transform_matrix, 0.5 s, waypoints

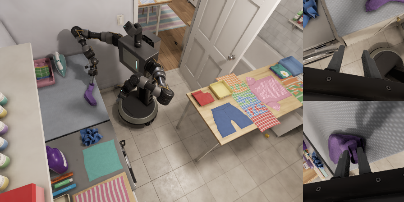R 464 -211 884, 58 37 -72, -61 -39 -69, 17. L 466 220 1070, 35 -35 -87, -80 -59 -9, 38. Base. Camera 924 897 2238, -45 -34 -83, -70 71 9
right matrix: 0.537 -0.607 0.585 0.464 -0.843 -0.387 0.373 -0.211 0.000 -0.694 -0.720 0.884; gripper: 0.017
left matrix: 0.481 -0.801 0.355 0.466 -0.724 -0.592 -0.354 0.220 0.494 -0.086 -0.865 1.070; gripper: 0.038
base: 0.000 0.000 0.000

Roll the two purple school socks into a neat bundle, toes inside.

right matrix: 0.538 -0.609 0.583 0.450 -0.843 -0.390 0.370 -0.213 0.002 -0.691 -0.723 0.906
left matrix: 0.484 -0.801 0.353 0.465 -0.723 -0.593 -0.355 0.219 0.494 -0.083 -0.865 1.071
